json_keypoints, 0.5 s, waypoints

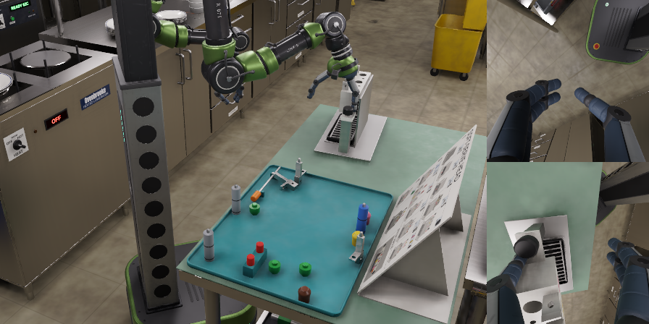R 449 -215 1072, -15 12 -98, -77 61 20, 123, tips 0 -72 145, 12 68 147, -12 68 147. L 250 227 910, 19 1 -98, -98 -4 -19, 20, tips 0 19 145, 12 -18 147, -12 -18 147. Base. Camera -266 -1610 1772, 25 82 -51, 96 -29 0
{"right": {"points": [467.8, -229.9, 1189.3, 504.3, -258.6, 1057.5, 394.4, -171.5, 1085.8], "thumb": [0.0, -72.3, 144.5], "index": [11.5, 67.7, 146.5], "middle": [-11.5, 68.0, 146.7]}, "left": {"points": [226.8, 226.4, 1028.1, 230.2, 226.7, 906.4, 269.7, 228.3, 914.2], "thumb": [0.0, 19.0, 145.3], "index": [11.5, -18.4, 147.0], "middle": [-11.5, -18.4, 147.0]}, "base": [0.0, 0.0, 0.000]}

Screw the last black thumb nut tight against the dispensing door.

{"right": {"points": [464.9, -245.1, 1189.4, 499.8, -273.7, 1058.2, 393.4, -188.1, 1085.1], "thumb": [0.0, -68.1, 145.6], "index": [11.5, 68.1, 146.4], "middle": [-11.5, 67.5, 146.6]}, "left": {"points": [226.0, 225.9, 1027.7, 229.5, 225.8, 906.0, 269.5, 227.3, 914.0], "thumb": [0.0, 19.2, 145.3], "index": [11.5, -18.3, 147.0], "middle": [-11.5, -18.3, 147.0]}, "base": [0.0, 0.4, 0.001]}
